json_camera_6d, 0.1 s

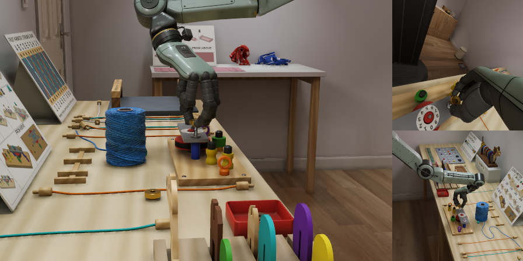R -1 -27 1122, 0 98 21, 69 15 -71, 20, tips 19 37 148, 31 75 150, 8 76 150, -13 52 67. Camera 318, 1 -98 -21
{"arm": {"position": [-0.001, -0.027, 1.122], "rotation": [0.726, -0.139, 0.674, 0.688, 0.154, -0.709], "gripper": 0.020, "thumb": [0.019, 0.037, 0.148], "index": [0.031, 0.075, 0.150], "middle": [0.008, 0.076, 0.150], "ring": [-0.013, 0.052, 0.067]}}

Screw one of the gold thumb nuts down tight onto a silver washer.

{"arm": {"position": [-0.001, -0.027, 1.123], "rotation": [0.726, -0.139, 0.674, 0.688, 0.155, -0.709], "gripper": 0.005, "thumb": [0.021, 0.054, 0.143], "index": [0.030, 0.068, 0.147], "middle": [0.008, 0.067, 0.146], "ring": [-0.013, 0.051, 0.067]}}
